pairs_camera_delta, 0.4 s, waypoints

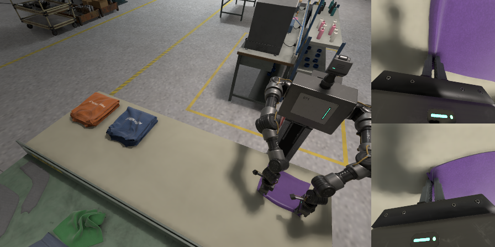R 485 434 1234, 3 72 69, 56 -59 58, 8. L 659 519 1155, -7 67 74, 57 -58 58, 7. Base. Camera 2016, 2 -70 -72

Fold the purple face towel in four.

R: position x=+1 y=-1 z=+7 rotation rx=+0.0 ry=-0.1 rz=+0.1 grip=-3 | L: position x=+3 y=+1 z=+5 rotation rx=+0.0 ry=+0.2 rz=-0.6 grip=-3 | base forward=+0 left=+0 turn_left=+0.0
